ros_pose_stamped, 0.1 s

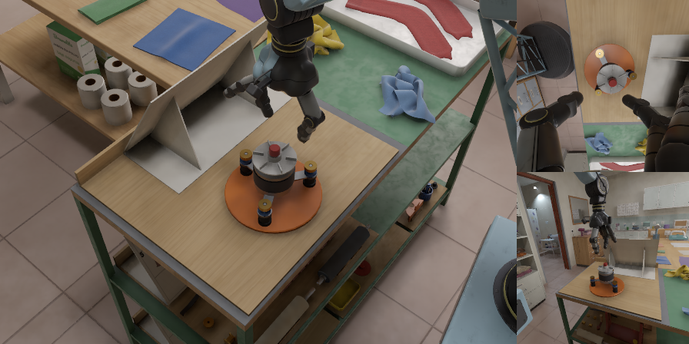R 590 -159 273, 0 0 -100, 97 -23 0, 69, tips 0 -47 176, 30 125 157, 0 45 178, -30 122 159. Camera 212 578 1102, 33 -55 -77, -86 -51 0
pose: {position: {x: 0.5900, y: -0.1590, z: 0.2734}, orientation: {x: -0.784, y: -0.621, z: 0.000, w: 0.000}}
gripper: {position: 0.0692}
thumb: {thumb_x: 0.0000, thumb_y: -0.0472, thumb_z: 0.1760}
index: {index_x: 0.0303, index_y: 0.1246, index_z: 0.1569}
middle: {middle_x: 0.0000, middle_y: 0.0453, middle_z: 0.1781}
ring: {ring_x: -0.0303, ring_y: 0.1222, ring_z: 0.1592}

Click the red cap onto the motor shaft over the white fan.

finished: true
